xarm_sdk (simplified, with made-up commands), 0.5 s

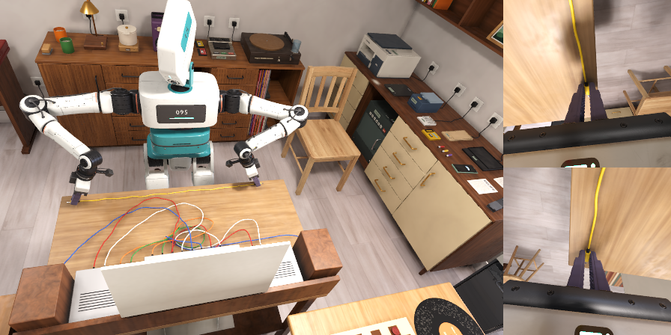R 314 -457 16, 1 -42 -91, 100 2 0, 10. L 294 355 16, -1 43 -90, -100 -2 0, 10. Base. Camera 1222 -79 1151, -65 27 -71, 23 96 16
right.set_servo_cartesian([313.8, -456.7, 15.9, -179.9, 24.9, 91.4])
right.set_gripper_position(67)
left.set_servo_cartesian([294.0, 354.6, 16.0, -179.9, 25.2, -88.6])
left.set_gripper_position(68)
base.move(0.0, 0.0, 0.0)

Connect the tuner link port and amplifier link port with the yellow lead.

right.set_servo_cartesian([313.6, -446.3, 49.3, -179.6, 24.9, 92.0])
right.set_gripper_position(3)
left.set_servo_cartesian([294.4, 349.5, 37.8, -180.0, 25.2, -88.6])
left.set_gripper_position(3)
base.move(0.1, 0.0, 0.0)
